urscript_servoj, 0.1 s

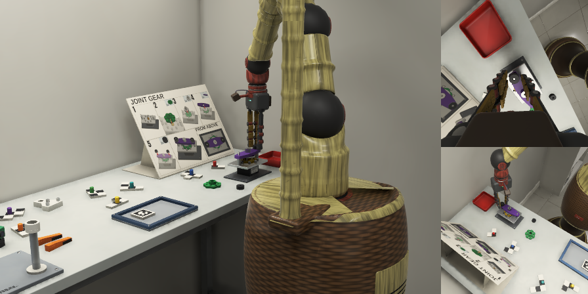R joints 38 25 25 84 1 46 78, 523 -386 108, 1 0 -100, -89 45 -1, 33. Torso joints 244. Camera -708 1163 599, 65 -72 -25, -74 -67 -1
servoj([0.6696, 0.4292, 0.4333, 1.4654, 0.0120, 0.8045, 1.3631])
rq_move(190)
set_torso([0.244])

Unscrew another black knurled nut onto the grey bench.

servoj([0.6681, 0.4287, 0.4347, 1.4640, 0.0081, 0.8034, 1.8645])
rq_move(229)
